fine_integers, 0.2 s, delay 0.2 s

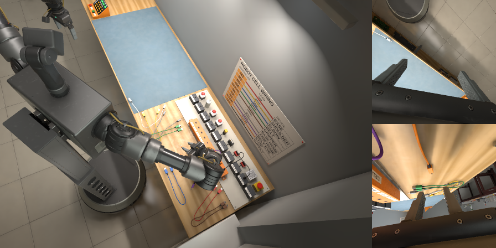R 376 -421 82, 12 73 -67, -99 16 0, 40. L 368 435 443, 0 0 -100, 0 100 0, 110. Base. Camera -103 -584 1360, 42 18 -89, 59 -80 11
37643,-42094,8182,-15625,18431,6973,3985,36765,43513,44344,-16,31413,0,11000,0,0,0

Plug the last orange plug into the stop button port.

37847,-41037,5432,-15624,18431,6972,2285,36760,43516,44328,-25,31411,0,11000,11,-4,-2
